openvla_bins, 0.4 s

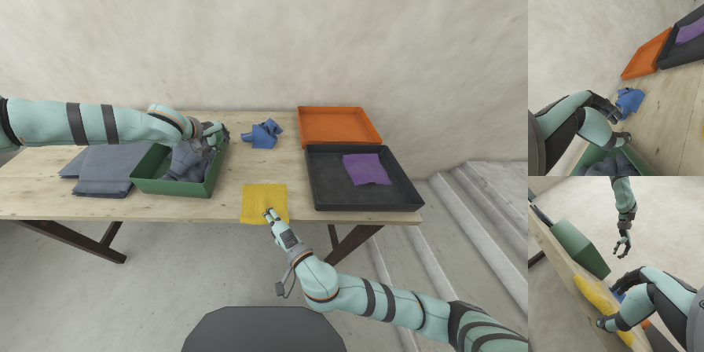R 18 142 522, -32 -2 95, -34 -93 -14, 49, tips 12 8 104, 17 70 105, 3 70 105. L -133 -101 561, 13 45 89, -48 81 -34, 25, tips 13 -21 104, 18 -58 106, 4 -58 105. Base. Head 0 40. Camera 1319, 0 -64 -77

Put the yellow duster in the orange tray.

125 136 138 151 135 157 156 128 128 128 128 128 128 128 128 128 128 128 128 128 128 128 78 128 128 128 128 128 128 128 128 128 128 128 128 128 128
